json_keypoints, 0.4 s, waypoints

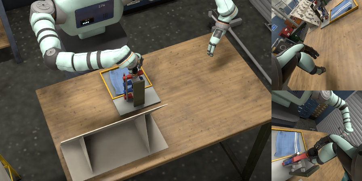R 474 46 205, 0 1 -100, -59 81 0, 34, tips 13 15 105, 18 62 105, 3 63 105. L 433 461 102, 0 0 -100, -64 77 0, 40, tips 13 -13 104, 18 -65 105, 3 -66 105. Base. Camera 1533 -393 1549, -56 24 -79, 40 92 -1
{"right": {"points": [473.5, 45.1, 325.5, 490.2, 24.1, 205.4, 458.0, 67.9, 205.6], "thumb": [12.8, 15.3, 104.5], "index": [18.1, 62.0, 105.0], "middle": [3.3, 62.5, 105.5]}, "left": {"points": [433.3, 460.8, 221.9, 414.1, 484.0, 101.9, 452.8, 437.6, 102.0], "thumb": [12.7, -12.6, 104.5], "index": [18.1, -65.4, 105.3], "middle": [3.3, -65.8, 105.3]}, "base": [0.0, 0.0, 0.000]}

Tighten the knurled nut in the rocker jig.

{"right": {"points": [472.4, 44.6, 325.7, 487.6, 24.3, 205.7, 457.4, 65.2, 205.7], "thumb": [12.2, 15.2, 104.5], "index": [18.1, 58.9, 105.0], "middle": [3.3, 58.6, 105.4]}, "left": {"points": [432.2, 459.9, 222.9, 413.2, 483.1, 102.9, 451.8, 436.8, 103.0], "thumb": [12.7, -11.9, 104.5], "index": [18.0, -65.3, 105.2], "middle": [3.3, -65.9, 105.3]}, "base": [0.2, -0.7, 0.001]}
